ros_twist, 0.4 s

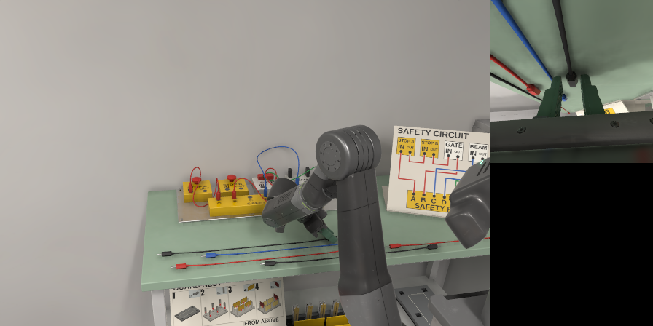R 484 -53 857, -2 -71 -70, 100 -2 -1, 23. Base. Camera -498 411 1575, 89 -17 -41, -18 -98 2

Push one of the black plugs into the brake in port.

twist: {linear: {x: 0.000, y: 0.000, z: 0.000}, angular: {x: 0.00, y: 0.00, z: 0.00}}
gripper: {position: 0.000}
cmd_vel: {linear: {x: 0.000, y: 0.000}, angular: {z: 0.000}}
